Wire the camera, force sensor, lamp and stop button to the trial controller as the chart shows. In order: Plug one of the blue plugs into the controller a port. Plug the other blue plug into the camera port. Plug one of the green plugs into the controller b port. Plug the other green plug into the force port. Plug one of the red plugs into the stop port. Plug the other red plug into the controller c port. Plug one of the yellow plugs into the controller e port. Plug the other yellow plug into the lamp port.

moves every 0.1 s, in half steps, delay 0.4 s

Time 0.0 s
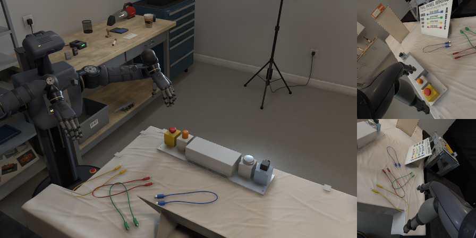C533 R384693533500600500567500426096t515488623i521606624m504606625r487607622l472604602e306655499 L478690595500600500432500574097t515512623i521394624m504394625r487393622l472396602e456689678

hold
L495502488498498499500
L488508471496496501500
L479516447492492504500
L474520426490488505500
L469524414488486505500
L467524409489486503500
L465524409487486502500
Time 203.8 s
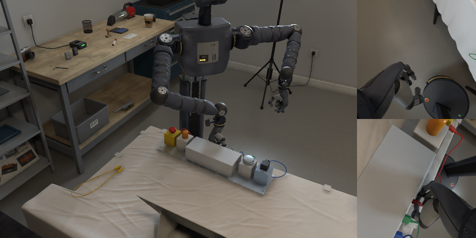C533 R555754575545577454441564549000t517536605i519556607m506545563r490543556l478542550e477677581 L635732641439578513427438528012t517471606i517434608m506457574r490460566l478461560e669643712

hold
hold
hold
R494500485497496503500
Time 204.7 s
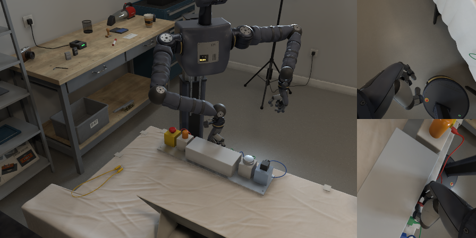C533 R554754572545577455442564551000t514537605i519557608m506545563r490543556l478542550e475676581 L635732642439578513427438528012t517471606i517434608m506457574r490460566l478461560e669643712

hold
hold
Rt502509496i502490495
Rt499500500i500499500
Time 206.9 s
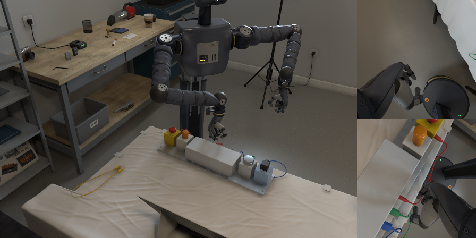C533 R555742584545576454439564546011t517529606i517566608m506544574r490541565l479539560e477672580 L635732641439578513427438528012t517471606i517434608m506457574r490460566l478461560e669644712

R438468484516534495500
R438476484516534497500
R439484482517536499500
R437488480517536499500
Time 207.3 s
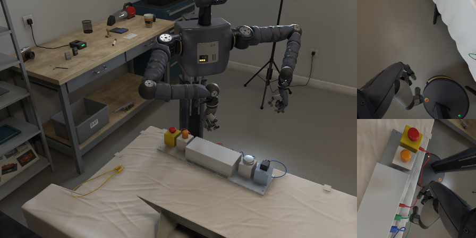C533 R545731585541579454452562563011t517529606i517566608m506544574r490540566l479539560e464668580 L635732641439578513427438528012t517471606i517434608m506457574r490460566l478461560e669644712

R439490480515534499500
R441494481515536499500
R445496482515536501500
R445496482515536501500e454480525
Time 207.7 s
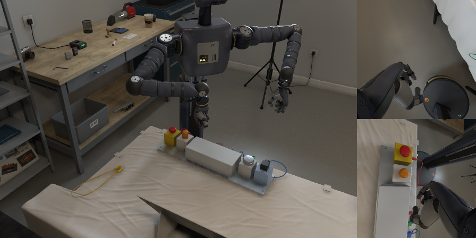C533 R532725581532583454473554580011t517529606i517566608m506544574r490540566l479539560e449665584 L635732641439578513427438528012t517471606i517434608m506457574r490460566l478461560e669644712

R444498479513536498500
R444500479513536498500
R445502482515534501500
R445502480515536501500
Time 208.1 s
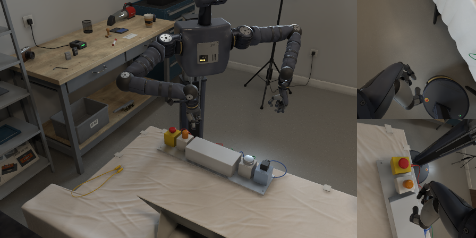C533 R517724577519589458498543590011t517529606i517566608m506544574r490540566l479539560e437662590 L635732641439578513427438528012t517471606i517434608m506457574r490460566l478461560e669644712

R445504480513536500500
R447504481513536500500
R447506481513536500500
R447508481513536500500
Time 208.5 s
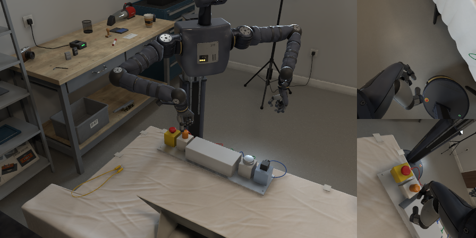C533 R505724573509593463523534591011t517529606i517566608m506544574r490540566l479539560e428659596 L635732641439578513427438528012t517471606i517434608m506457574r490460566l478461560e669644712

R445508480513536500500
R447510481513536500500
R448512479511536499500
R448512479511536499500
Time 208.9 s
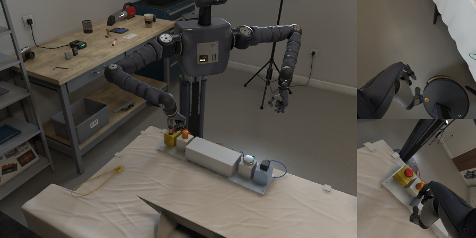C533 R493725569501596471547525585011t517529606i517566608m506544574r490540566l479539560e422657602 L635732641439578513427438528012t517471606i517434608m506457574r490460566l478461560e669644712

R447514481511536499500
R447516481513538500500
R448518479511538499500
R448518479511536499500
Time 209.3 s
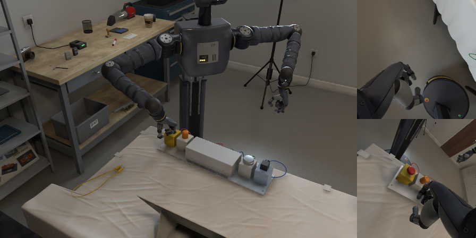C533 R482727565495598480568518571011t517529606i517566608m506544574r490540566l479539560e417656607 L635732641439578513427438528012t517471606i517434608m506457574r490460566l478461560e669644712

R447520481509536499500
R446520478509538499500
R445520480509538499500
R448520479509536499500
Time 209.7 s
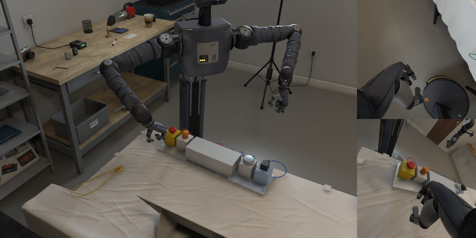C533 R470731561491599491585512551011t517529606i517566608m506544574r490540566l479539560e414655611 L635732641439578513427438528012t517471606i517434608m506457574r490460566l478461560e669644712

R447522481507536498500
R448524479506538500500
R447524481506538500500
R447522481505538497500
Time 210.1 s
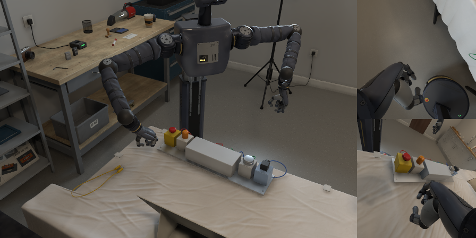C533 R459735557491600501596508526011t517529606i517566608m506544574r490540566l479539560e413655613 L635732641439578513427438528012t517471606i517434608m506457574r490460566l478461560e669644712

R445522480503538497500
R445522480503538497500
R447522481503538497500
R447522481503538497500
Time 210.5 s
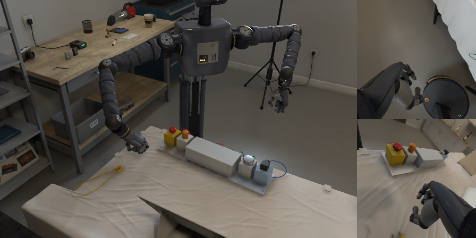C533 R448740553494599508600506499011t517529606i517566608m506544574r490540566l479539560e412656614 L635732641439578513427438528012t517471606i517434608m506457574r490460566l478461560e669644712

R447522481501538496500
R447524483501538498500
R449524483499538497500
R449522483499538496500
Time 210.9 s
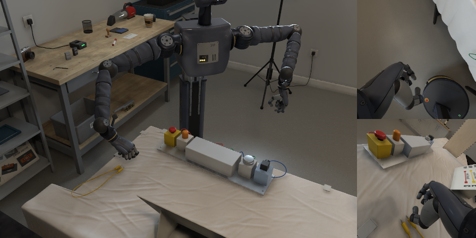C533 R438744550499599512597504475011t517529606i517566608m506544574r490540566l479539560e412658615 L635732641439578513427438528012t517471606i517434608m506457574r490460566l478461560e669644712

R454518485499534496500
R464514486499526497500
R477510493500516500500
hold
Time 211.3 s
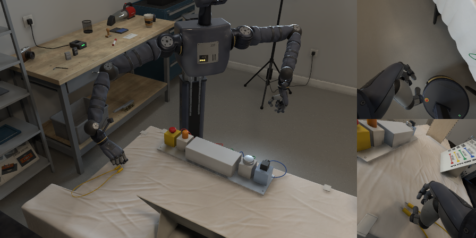C533 R426750546506599512584502446011t517529606i517566608m506544574r490540566l479539560e413661616 L635732641439578513427438528012t517471606i517434608m506457574r490460566l478461560e669644712

hold
R500500500
hold
hold
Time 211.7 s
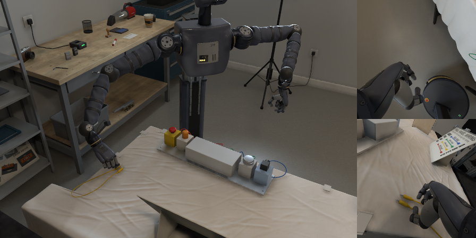C533 R419753543509599511574500432011t517529606i517566608m506544574r490540566l479539560e414663615 L635732641439578513427438528012t517471606i517434608m506457574r490460566l478461560e669644712

R502504494496500505500t500501500i500499500
R504510487492498512500t501504499i501496499m500500499r500500499l500501499
R507516477487496521500t500501500i500498500m499500500r499500500l500501500
R511522472482496528500t501505499i501495498m500500498r500500498l500501498
R511524474483496526500t500500501i500499500m500500501r500500501l501500500e502494492
R507526479487498519500t500503499i500496499m500500499r500500499l501500499
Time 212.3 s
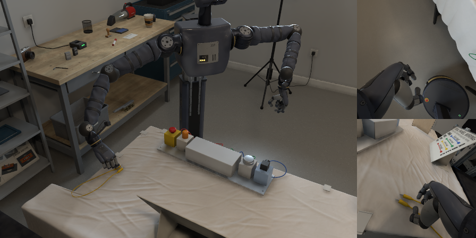C533 R419753543508599510574501432011t517529606i517566608m506544574r490540566l479539560e414663615 L635732641439578513427438528012t517471606i517434608m506457574r490460566l478461560e669644712

R504530489492500510500t500498501i500502501m500500502r500500501l500500501
R501530498i500502501m500500501r500500501l500500501
R500518500
R500506500
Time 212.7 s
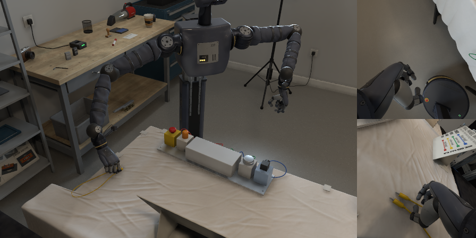C533 R420758537490600499575507434005t518533605i518562606m506544573r490540565l479540558e414663615 L635732641439578513427438528012t517471606i517434608m506457574r490460566l478461560e669643712

hold
hold
hold
Rt500505500i500495500
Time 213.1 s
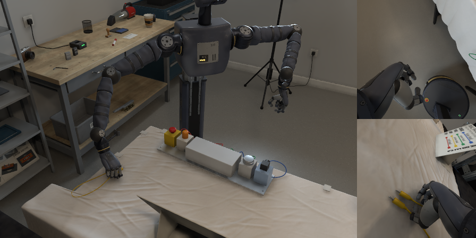C533 R420763536486599496575508434007t518531606i518563608m506543574r490540566l479539559e416665613 L635732641439578513427438528012t517471606i517434608m506457574r490460566l478461560e669643712

hold
Ri500495500
Ri501495500
Ri501495500
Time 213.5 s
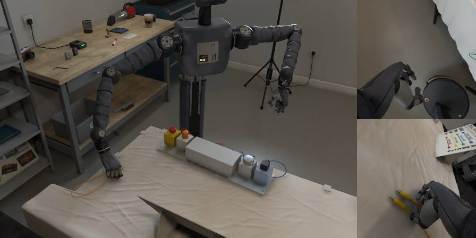C533 R420763536486599496575508434008t518531606i518563608m506543574r490540566l479539560e416666613 L635732641439578513427438528012t517471606i517434608m506457574r490460566l478461560e669643712

Rt500501500i501495500
Rt500502500i500495500
Rt500503500i500495499
Rt500503500i501495499
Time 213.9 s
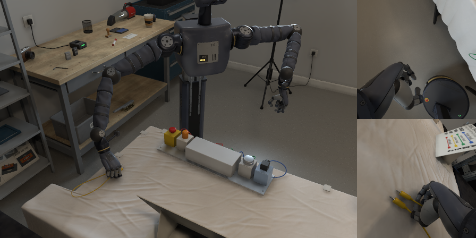C533 R420763536486599496575508434001t518535606i518559608m506543574r490540566l479539560e416666613 L635732641439578513427438528012t517471606i517434608m506457574r490460566l478461560e669643712

Rt500505499i501495498
Ri501495498
Rt500502499i500498499
Rt500504497i500495497m500500499r500500499l500500499
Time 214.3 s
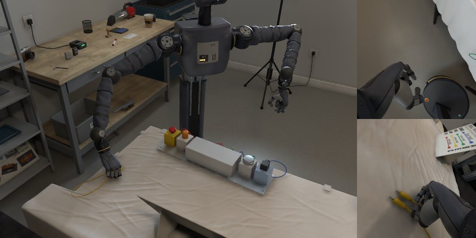C533 R420763536486599496575508434000t518537607i519553608m506543574r490540566l479539560e416666613 L635732641439578513427438528012t517471606i517434608m506457574r490460566l478461560e669643712

Rt500507496i501493495m500500497r500500497l500500497
Rt501508496l501500497
Rm500500497r500500497
Rm500500497r500500497l501501498
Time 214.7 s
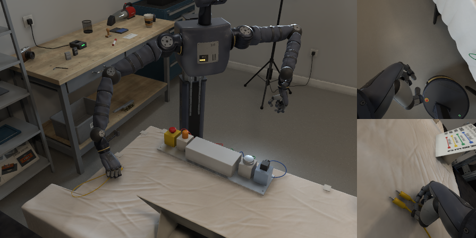C533 R420763536486599496575508434000t518538607i519552609m506543574r490540566l479539560e416666613 L635732641439578513427438528012t517471606i517434608m506457574r490460566l478461560e669643712

Rm500500497l500500498
Rm500500497r500500497l500500498
R498498493m500500497r500500497l500500498
R498496480501498503500m500500497l500501498
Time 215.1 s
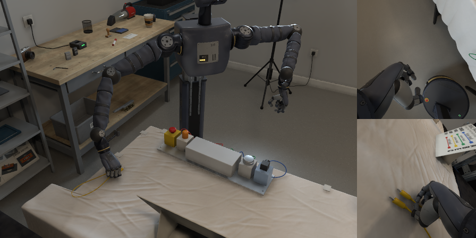C533 R420763536486599496575508434000t518538607i519552608m506543571r490540563l479539557e416666613 L635732641439578513427438528012t517471606i517434608m506457574r490460566l478461560e669643712

R497496470m500500497r500501497l500501498
R496498467m500500497l500501498
R494500467
R494500467m500501498r499501499l500501499
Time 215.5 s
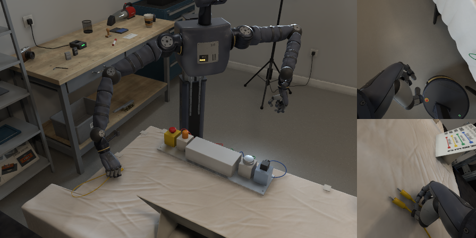C533 R420763535486599496575508434000t518538607i519551608m507544567r490540560l479540554e416666613 L635732641439578513427438528012t517471606i517434608m506457574r490460566l478461560e669643712

R497500476l500501499
R500500487r500501499
Rr500502499
hold
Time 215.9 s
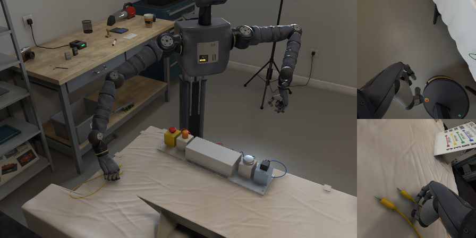C533 R419762529485599497575509435000t518538607i519552608m507544564r490541557l478541552e421669607 L635732641439578513427438528012t517471606i517434608m506457574r490460566l478461560e669643712

hold
Rt500505497i501495497m500500501r500500501l500500501
Rt500499498i500502498m500498503r500498503l501498503
Rt500493501i499511500m500499506r500499505l501498506
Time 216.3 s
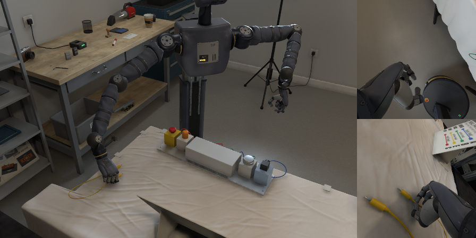C533 R419763525485599497575509435000t518538607i519552608m507545563r490542556l478542551e425672604 L635732641439578513427438528012t517471606i517434608m506457574r490460566l478461560e669643712

Rt499490500i498514500m500499510r500498505l501498507
Rt499490501i498513500r500499504l500499505
Rt500495500i499506500r500500502l500499503
Rt500499500i500501500r500500502
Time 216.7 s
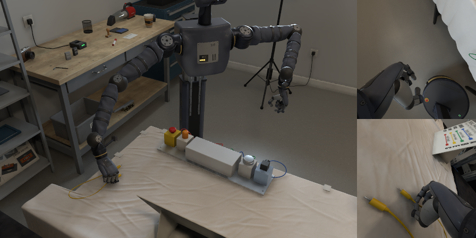C533 R419762525485599497575509435000t518538607i519552608m507545563r490543556l478542551e425671604 L635732641439578513427438528012t517471606i517434608m506457574r490460566l478461560e669643712

Rr500500502
Rr500499503
Rr500500502
R499490502
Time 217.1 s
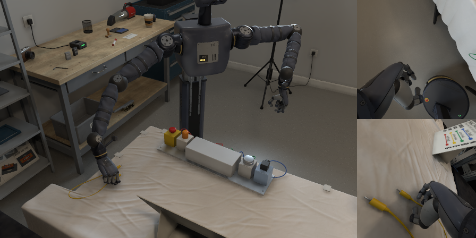C533 R419762525485599497575509435012t517528607i517567608m507543573r490541563l478539559e425671604 L635732641439578513427438528012t517471606i517434608m506457574r490460566l478461560e669643712

R499474502r500500501
R498464514502500494500
R496464537509502486500
R495472555513504479500
R495480568515504473500
